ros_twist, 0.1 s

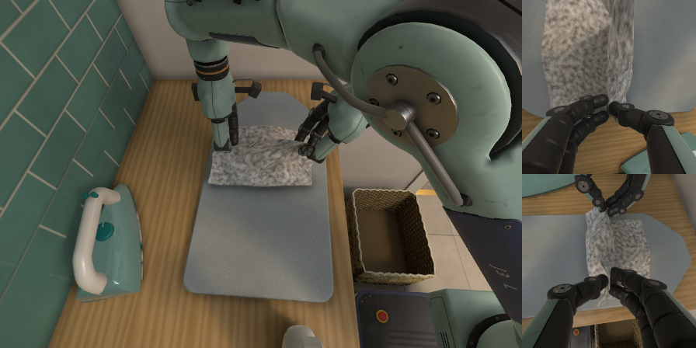R 447 515 142, 11 46 -88, 99 -16 4, 0, tips 0 -12 178, 15 9 179, -15 10 178. L 463 697 122, -14 0 -99, -99 -7 14, 0, tips 0 11 174, 15 -10 176, -15 -11 177. Camera 97 571 604, 51 7 -86, 6 -100 -5

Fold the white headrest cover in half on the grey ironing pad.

right_twist: {linear: {x: 0.056, y: 0.003, z: -0.058}, angular: {x: 0.10, y: -0.05, z: 0.19}}
right_gripper: {position: 0.000}
right_thumb: {thumb_x: 0.000, thumb_y: 0.000, thumb_z: 0.000}
right_index: {index_x: 0.000, index_y: 0.000, index_z: 0.000}
right_middle: {middle_x: 0.000, middle_y: 0.000, middle_z: 0.000}
left_twist: {linear: {x: 0.052, y: 0.001, z: -0.041}, angular: {x: -0.01, y: 0.13, z: 0.19}}
left_gripper: {position: 0.000}
left_thumb: {thumb_x: 0.000, thumb_y: 0.000, thumb_z: 0.000}
left_index: {index_x: 0.000, index_y: 0.000, index_z: 0.000}
left_middle: {middle_x: 0.000, middle_y: 0.000, middle_z: 0.000}
